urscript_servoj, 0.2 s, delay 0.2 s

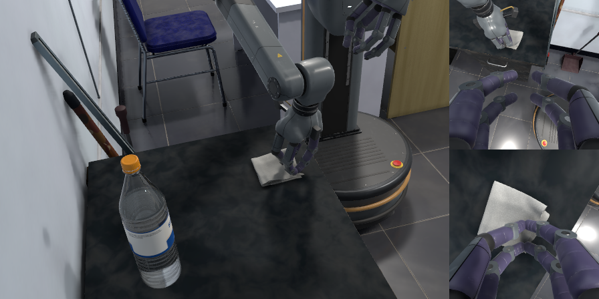R joints -44 130 21 89 -66 72 81, 589 -405 25, -11 -16 -98, -43 90 -9, 0, tips 22 -4 177, 22 9 177, -22 6 177, -22 -7 177. L joints 98 32 -80 110 -80 66 -88, 446 -173 240, 12 -57 -81, -98 -20 0, 23, tips 22 21 176, 22 -21 176, -22 -21 176, -22 21 176. Torso joints 429. Camera 1479 -692 817, -78 11 -62, 21 97 -10
servoj([-0.7765, 2.2761, 0.3668, 1.5459, -1.1438, 1.2587, 1.4182]) # right
rq_move(255) # right
set_thumb([0.022, -0.004, 0.177]) # right
set_index([0.022, 0.009, 0.177]) # right
set_middle([-0.022, 0.006, 0.177]) # right
set_ring([-0.022, -0.007, 0.177]) # right
servoj([1.7095, 0.5537, -1.3877, 1.9276, -1.3915, 1.1490, -1.5356]) # left
rq_move(217) # left
set_thumb([0.022, 0.021, 0.176]) # left
set_index([0.022, -0.021, 0.176]) # left
set_middle([-0.022, -0.021, 0.176]) # left
set_ring([-0.022, 0.021, 0.176]) # left
set_torso([0.429])

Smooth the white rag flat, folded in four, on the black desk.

servoj([-0.7713, 2.2780, 0.3670, 1.5447, -1.1388, 1.2693, 1.4131]) # right
set_thumb([0.022, 0.007, 0.167]) # right
set_index([0.022, -0.013, 0.163]) # right
set_middle([-0.022, -0.014, 0.163]) # right
set_ring([-0.022, 0.014, 0.163]) # right
